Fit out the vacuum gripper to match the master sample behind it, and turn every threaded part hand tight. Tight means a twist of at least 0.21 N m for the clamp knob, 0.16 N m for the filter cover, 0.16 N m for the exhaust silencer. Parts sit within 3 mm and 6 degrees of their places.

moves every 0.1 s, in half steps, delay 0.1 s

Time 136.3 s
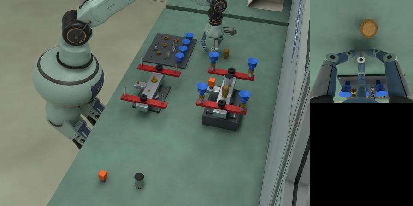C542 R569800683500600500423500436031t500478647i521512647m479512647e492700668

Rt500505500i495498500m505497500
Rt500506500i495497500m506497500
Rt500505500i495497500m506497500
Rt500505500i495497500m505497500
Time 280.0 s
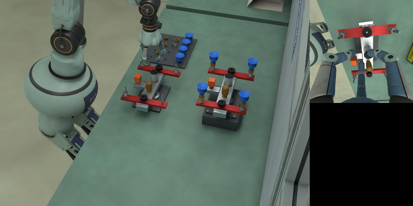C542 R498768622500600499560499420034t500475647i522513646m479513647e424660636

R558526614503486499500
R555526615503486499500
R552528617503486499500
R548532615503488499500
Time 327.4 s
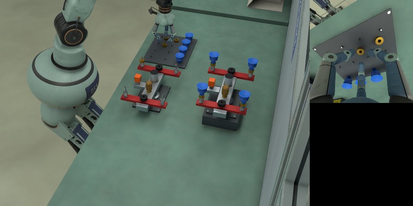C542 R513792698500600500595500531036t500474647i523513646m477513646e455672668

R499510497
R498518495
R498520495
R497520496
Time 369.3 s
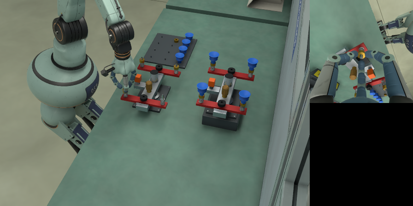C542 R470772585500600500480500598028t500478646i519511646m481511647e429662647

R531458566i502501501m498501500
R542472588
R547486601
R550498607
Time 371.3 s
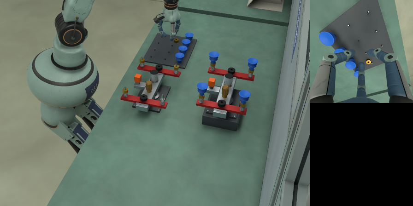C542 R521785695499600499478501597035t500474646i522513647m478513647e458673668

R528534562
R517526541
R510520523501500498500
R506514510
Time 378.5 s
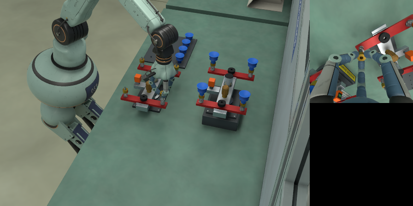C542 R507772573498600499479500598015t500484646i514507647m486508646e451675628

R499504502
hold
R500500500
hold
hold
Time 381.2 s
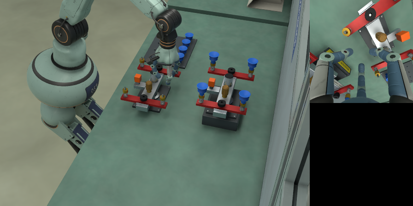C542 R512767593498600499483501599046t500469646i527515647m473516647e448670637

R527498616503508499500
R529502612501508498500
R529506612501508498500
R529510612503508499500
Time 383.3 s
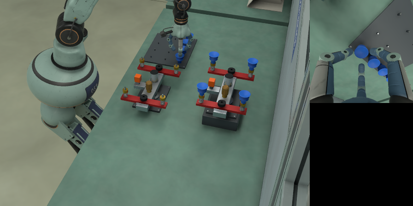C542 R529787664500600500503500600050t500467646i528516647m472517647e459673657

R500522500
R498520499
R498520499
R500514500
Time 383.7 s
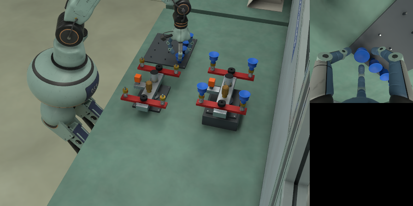C542 R529793664500600500503500600056t500464646i531518647m469518647e462675657

R502508501
hold
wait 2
Rt500504500i495497500m505497500
R499502502
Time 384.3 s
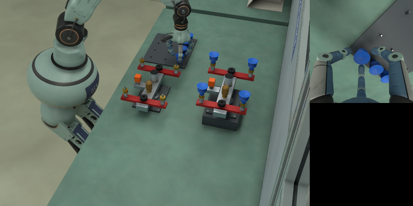C542 R529794664500600500503500600056t500464646i531518647m469518647e462676657

Rt500504500
Rt500504500i495497500m505497500
Rt500504500i495497500m505497500
Rt500504500i495497500
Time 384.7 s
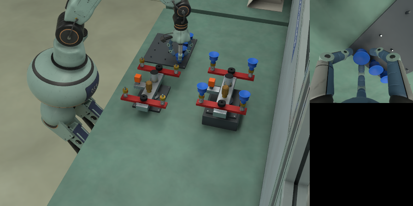C542 R529794664500600500503500600043t500469646i525515647m475515647e462676657

Rt500504501i495497500m505497500
Rt500504501i499499500m501500500
Rt500501500i498498499m502499499
R500502500t500508496i488493494m512493494
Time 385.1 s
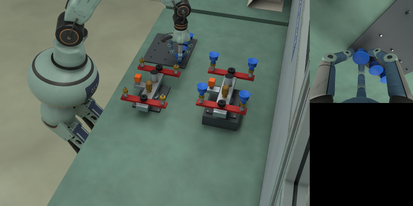C542 R529794664500600500503500600037t500473647i522513647m477513647e462676657

Rt500516492i477487488m522487488
Rt500521490i472484484m527484484
hold
Ri474485485
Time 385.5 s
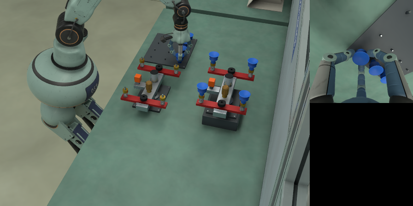C542 R529794664500600500503500600032t500474646i520512646m479512646e463676657

R500496500i475486485
R498488499
R493476496
R485466490
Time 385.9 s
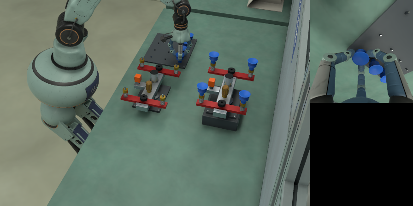C542 R529793664500600500503500600032t500474646i520512646m479512646e462675657

R468456479
R451450468
R442450463
R442454463
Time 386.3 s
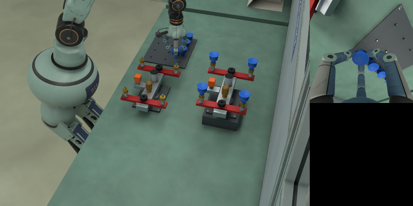C542 R521782659500600500503500600032t500474646i520512646m479512646e448668654

R441454462
R439456461
R438458459
R438460459
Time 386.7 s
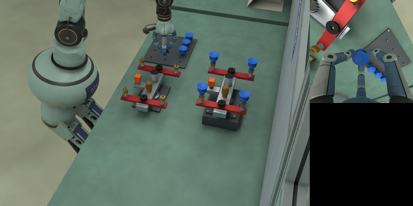C542 R508772650501600500503500600032t500474646i520512646m479512646e432662653

R436460458
R438464459
R442470461
R445478462
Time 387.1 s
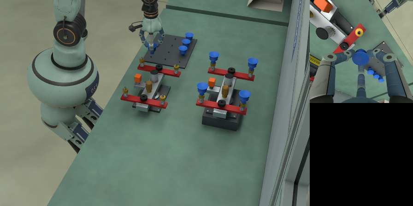C542 R495765642501600500503500600032t500474646i520512646m479512646e420660654

R462492473499502502500
R477504483
R490508493
R496508498
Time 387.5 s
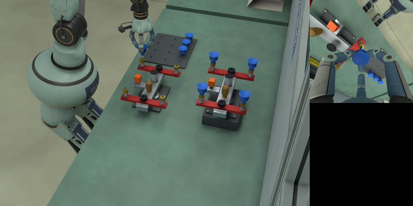C542 R486763635500600500504500600032t500474646i520512646m479512646e413659657

hold
R500502500
hold
hold
R499504502
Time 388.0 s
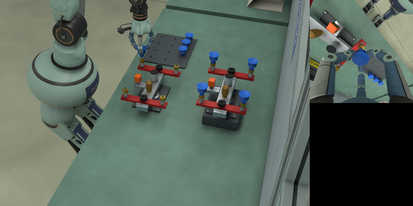C542 R486764635500600500504500600032t500474646i520512646m479512646e413659657

R497508501
R497510501
R500510500
R500510500
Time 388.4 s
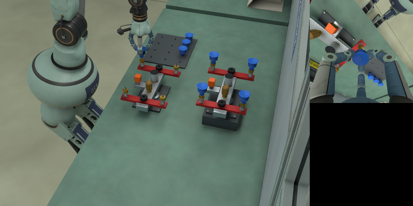C542 R486766635500600500504500600032t500474646i520512646m479512646e414659656

R500510500
R500510500
R500510500
R500506500
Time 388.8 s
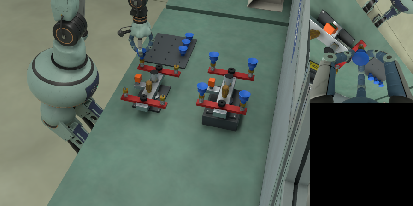C542 R486768635500600500504500600032t500474646i520512646m479512646e415659656

R500504500
hold
hold
R500506500
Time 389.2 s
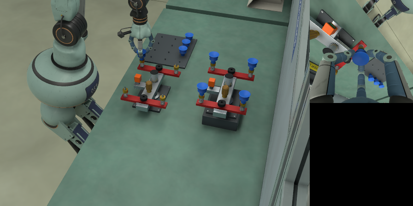C542 R486768635500600500504500600032t500474646i520512646m479512646e415659656

R500510500
R498510499
R498512499
hold
hold
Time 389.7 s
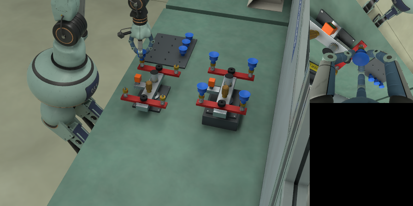C542 R486769635500600500504500600032t500475645i519512646m479512646e416659656

hold
R498506499t500514494i483489491m519489491
R498502499t500510496i488492495m514492494
R498498499t500507498i491494497m511494497
R500496500t500505498i494495498m508495497
Rt500503499i496496498m506496498
Rt500503499i497497499m505497498
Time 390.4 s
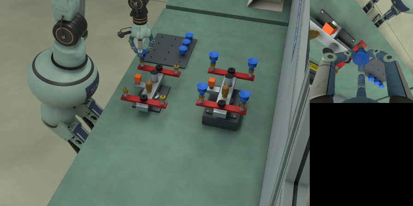C542 R486768635500600500504500600034t500474646i521512647m478513647e415659656

R498498499t500502499i498498499m504498498
Rt500501500m504498499
Ri498499499m503498499
R500498500t500501500
Rt500501500i499499500m503498499
hold
Rt500501500m502499500
R498500499t500501500i499500500m501500500
Rt500499500i501501500m499501500
R500494500t500496500i503502500m497501500
R501482503t500494500i505502500m496502500
R507466508t500493500i509504499m492504499
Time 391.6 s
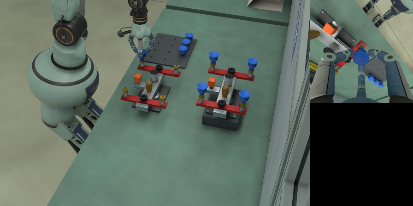C542 R486767635500600500504500600041t500470647i523514647m475515647e415659656

R517458515m494503499
R539470534500498500500
R561488552m499501500
R573510563
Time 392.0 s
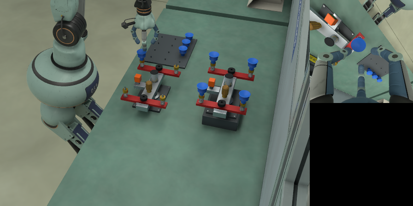C542 R494760643500600499503501600055t500465647i531518646m469518647e417659655

R578524568
R576536567
R576544567
R575548564
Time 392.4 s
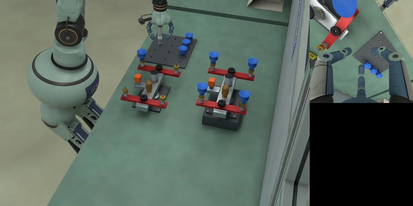C542 R510767658499600499503501600055t500465647i531518646m469518647e435663654

R571550562503498499500
R571552562
R569554558
R557550550
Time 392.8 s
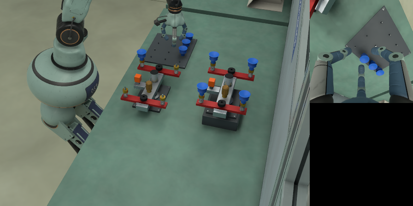C542 R526778671499600500502500600055t500465647i531518646m469518647e453670658

R545542539
R529530526
R517520515
R510512507
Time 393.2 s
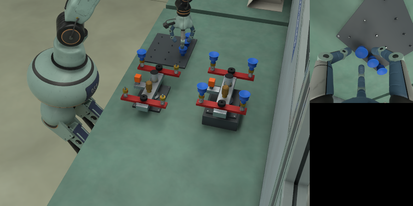C542 R532785678499600500502500600055t500465647i531518646m469518647e461675661

R505506503
hold
hold
hold
hold
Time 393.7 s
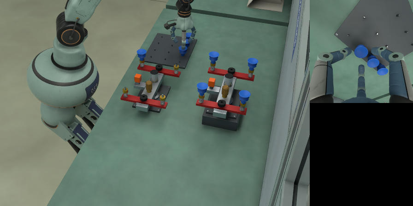C542 R533786679500600500502500600055t500465647i531518646m469518647e463676662

R500510500
R500518500
R500522500
R498522499
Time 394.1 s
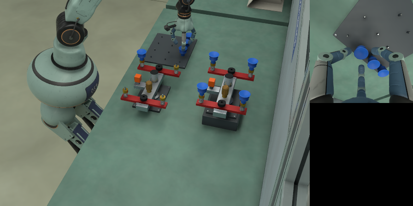C542 R533789679500600500502500600055t500465647i531518646m469518647e464677662

R500522500
R500520500
R500514500
R500508500
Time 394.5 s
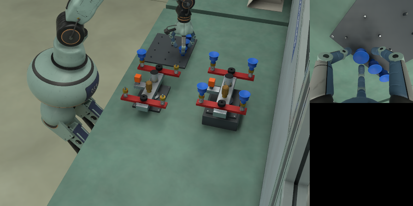C542 R533793679500600500502500600055t500465647i531518646m469518647e466678662

hold
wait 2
Rt500505500i496498500m505497500
R500502500
Rt500505500
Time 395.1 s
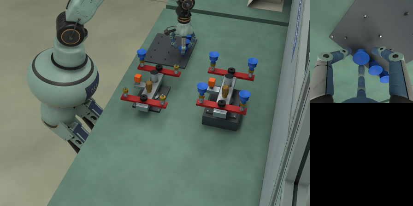C542 R533794679500600500502500600051t500467647i530517646m471517647e466678662

Rt500505500i496498500m505497500
Rt500505500i496498500m505497500
Rt500505500i496498500
Rt500505500i496498500m505497500
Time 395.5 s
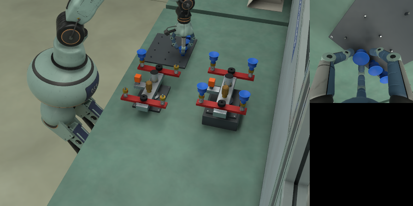C542 R533794679500600500502500600040t500473647i525515646m476514647e466678662

Rt500500499i496498500m500499500
Ri496498500
R500502500t500505498i496497498m507496497
Rt500514495i488492494m518490492
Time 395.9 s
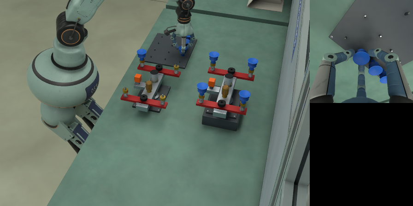C542 R533794679500600500502500600037t500473646i522513647m476513647e466678662

Rt500518494i483490491m522488489
hold
Rm519487490
R500494500
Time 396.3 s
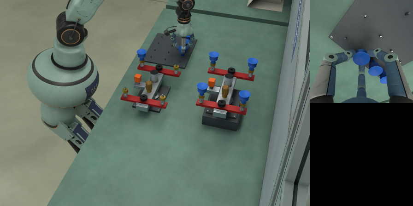C542 R533794679500600500502500600033t500476646i522512646m479514646e466679662

R500488500
R500476496
R498464487
R492452464
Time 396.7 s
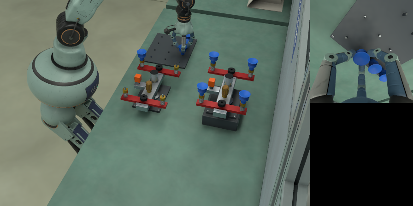C542 R533791678500600500502500600033t500476646i521513646m479514647e465677662

R487446443
R485446429
R484452422t500515494i484491492m518487490
R483458421t500517492i481490490m520485488
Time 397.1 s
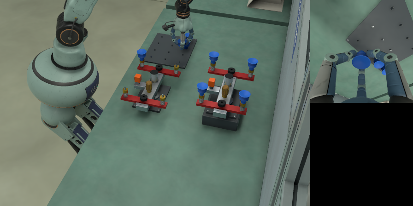C542 R531779665500600501502499600029t500478646i520511645m481512646e455671656

R481460420497502501500t500519491i479488488m523484486
R484462419t500520490i478488487m524483485
R484464417i479488488
R484468417500502500500
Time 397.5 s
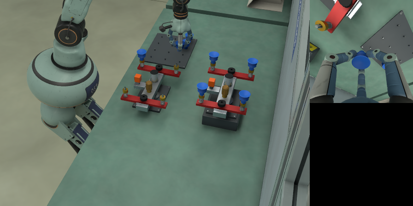C542 R527770646500600500503500600028t500478646i519511645m481512646e449668651

R484470417
R486474423
R488478433t500518492i481489490m521484487
R492488451t500520490i479488488m524483485
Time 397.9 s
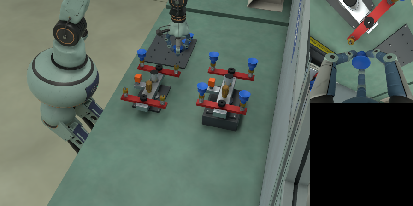C542 R524764629500600501504499600028t500478646i519511645m481512646e446667648

R494498468t500514494i486492493m517487491
R498506486m516487491
R499506497
R499504502i487492494
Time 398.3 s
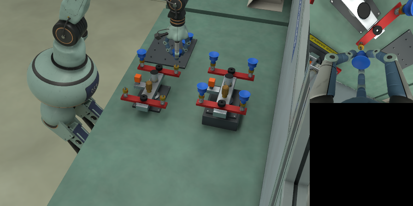C542 R523763623500600500504500600028t500478646i519511645m480512646e446667646

R500502500
hold
hold
hold
R500504500499502497500
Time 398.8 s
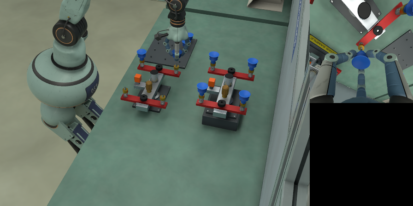C542 R523764623500600500504500600029t500478646i519511645m480511646e446667646

R498510499497502496500
R498512499
R499514502
R500516500
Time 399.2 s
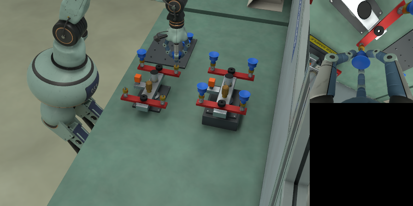C542 R523766623502600499505501600029t500478646i519511645m480511646e446667647

R501514498
R500514500
R500516500
R500514500
